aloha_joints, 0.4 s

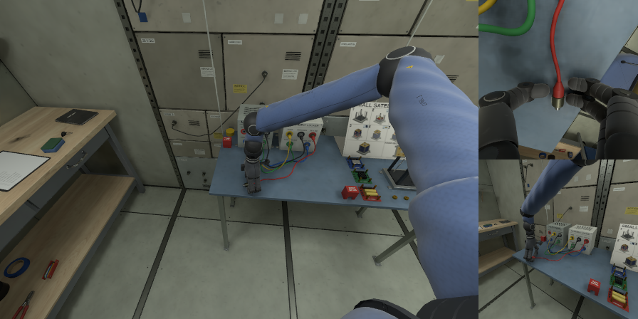R joints 96 32 -123 104 -59 -2 -25, 720 -167 3, 0 2 -100, -100 -8 0, 28, tips 0 -26 159, 15 25 160, -15 24 160. Torso joints 758. Base. Camera 136 -22 762, 71 -11 -70, -16 -99 -1
[1.678, 0.553, -2.151, 1.810, -1.027, -0.030, -0.429, 0.19, 0.000, -0.026, 0.159, 0.015, 0.025, 0.160, -0.015, 0.024, 0.160, 0.758, 0.000, 0.000, 0.000]

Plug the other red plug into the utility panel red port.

[1.675, 0.555, -2.145, 1.811, -1.031, -0.033, -0.430, 0.11, 0.000, -0.019, 0.159, 0.015, 0.017, 0.160, -0.015, 0.017, 0.160, 0.755, 0.000, 0.000, 0.000]
